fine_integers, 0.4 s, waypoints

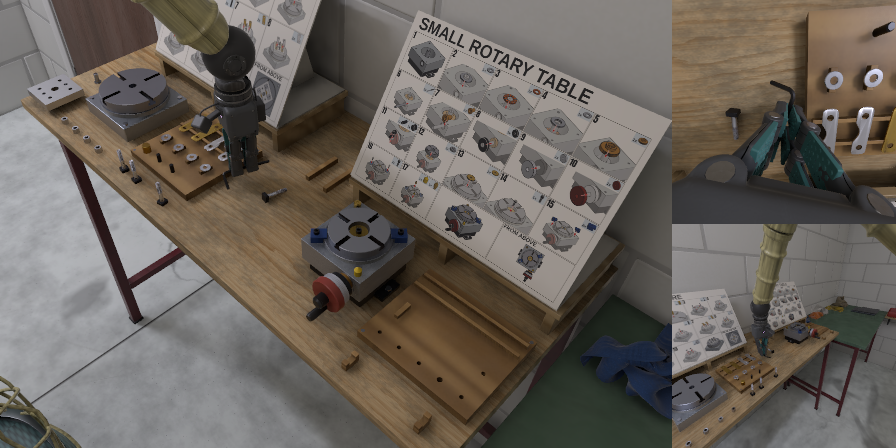R 745 -233 903, 0 0 -100, 41 91 0, 5. Base. Camera 181 -946 1650, 53 45 -71, 65 -76 0
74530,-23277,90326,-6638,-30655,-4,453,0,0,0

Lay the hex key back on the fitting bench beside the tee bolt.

74572,-23315,89829,-6630,-30658,2,0,-1,6,-1
